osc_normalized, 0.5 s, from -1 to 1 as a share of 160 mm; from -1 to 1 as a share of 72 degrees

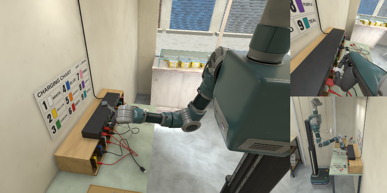R 526 -242 127, 51 2 -86, -5 -100 -5, 4, tips 18 33 107, 18 59 108, 7 45 64, -10 43 57, -22 41 52. Base. Camera 285 386 731, 8 -84 -54, -99 -12 3

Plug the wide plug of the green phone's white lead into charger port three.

[0.072, 0.001, 0.004, 0.000, 0.000, 0.000, 1.00, 0.000, 0.000, 0.000, 0.000, 0.000, 0.000, 0.000, 0.000, 0.000, 0.000, 0.000, 0.000, 0.000, 0.000, 0.000, 0.000, 0.000, 0.000]
